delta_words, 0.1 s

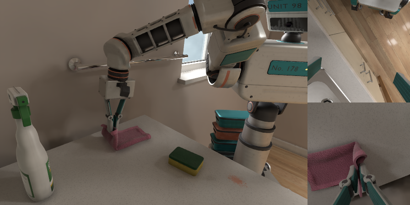R -126 327 555, -12 99 -1, -80 -10 -59, 6. L 495 226 389, 0 100 0, 100 0 -1, 144. Camera 1309, 2 38 93, 100 -5 0

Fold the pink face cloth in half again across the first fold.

R right 13 up 11 away 9 tipaway 0 close 2 L right 0 tipaway 0
